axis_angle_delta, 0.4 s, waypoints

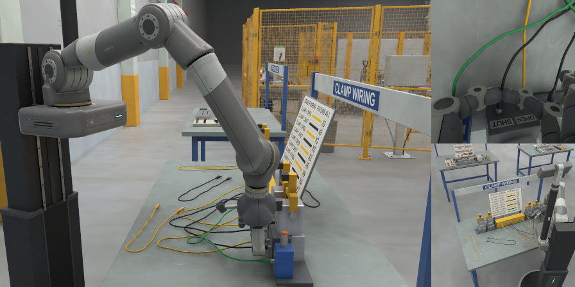R 657 0 901, -7 25 -97, -38 89 26, 0, tips 0 -14 158, 30 100 174, 0 7 161, -30 106 172. Base. Camera 933 -948 1409, -37 90 -22, 92 38 0

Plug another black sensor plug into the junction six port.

position: 0.2 0.1 0.2; rotation: -0.11 -0.55 -0.83 0.6; gripper: 1.2; thumb: 0.0 -0.5 0.0; index: 0.0 2.3 -1.6; middle: 0.0 1.1 -0.1; ring: 0.0 1.3 -0.9
base: 0.0 0.0 0.0
